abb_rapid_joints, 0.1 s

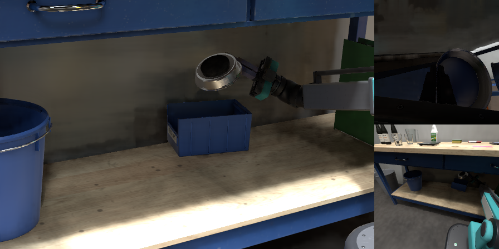R joints 99 73 322 121 -86 15, 147 -886 522, 81 -34 47, 58 41 -70, 4. Torso joints 128. Camera 1148 672 981, -46 -82 -35, -88 48 2
MoveAbsJ [98.6,72.5,322.5,121.2,-86.3,15.0], vmax, fine, tool0;
g_MoveTo 3.7;
Set_torso [128.4];

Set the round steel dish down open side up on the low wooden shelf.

MoveAbsJ [99.2,75.0,319.1,113.8,-86.7,9.6], vmax, fine, tool0;
g_MoveTo 0.0;
